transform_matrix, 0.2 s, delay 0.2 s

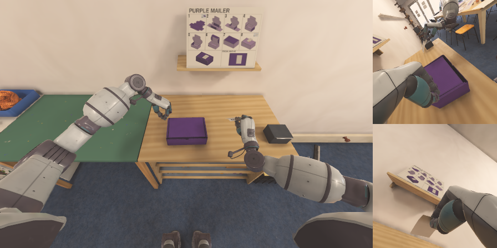R 597 -293 996, 88 1 -47, 47 -11 88, 0, tips 21 46 153, 26 61 154, 9 56 79. L 652 140 960, 0 1 -100, -3 100 1, 0, tips 21 -51 153, 30 -64 155, 6 -62 153. Base. Head 0 50. Camera 106 0 1542, 64 0 -77, 0 -100 0
right matrix: 0.043 0.467 0.883 0.597 0.994 -0.110 0.010 -0.293 0.102 0.877 -0.469 0.996; gripper: 0.000; thumb: 0.021 0.046 0.153; index: 0.026 0.061 0.154; middle: 0.009 0.056 0.079
left matrix: -1.000 -0.026 -0.003 0.652 -0.026 1.000 0.010 0.140 0.002 0.010 -1.000 0.960; gripper: 0.000; thumb: 0.021 -0.051 0.153; index: 0.030 -0.064 0.155; middle: 0.006 -0.062 0.153
base: 0.000 0.000 0.000
head: -0.001 0.874

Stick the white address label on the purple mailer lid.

right matrix: 0.053 0.468 0.882 0.607 0.989 -0.144 0.017 -0.191 0.135 0.872 -0.471 0.996; thumb: 0.023 0.053 0.151; index: 0.026 0.059 0.153
left matrix: -1.000 -0.026 -0.003 0.653 -0.026 1.000 0.009 0.140 0.002 0.009 -1.000 0.960; thumb: 0.022 -0.060 0.150; index: 0.029 -0.056 0.152; middle: 0.006 -0.060 0.153
